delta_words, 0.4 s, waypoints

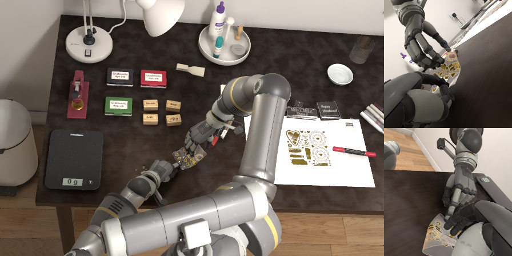R 219 1557 978, 4 100 -6, -87 0 -50, 49, tips 13 8 105, 17 70 106, 3 69 105, -10 68 102, -23 70 92. L 123 1613 906, 21 92 32, -50 38 -77, 0, tips 27 -65 80, 24 -92 102, 5 -33 54, -8 -32 50, -18 -32 46. Camera 2360, 10 82 56, 99 -12 0

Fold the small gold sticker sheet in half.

R right 4 down 19 away 3 tipaway 1 tipright 2 close 12t500506500i501494500m500492500r500494500l500493500 L down 2 tipaway 0t500500500i499505501m499500500r500500500l500501501
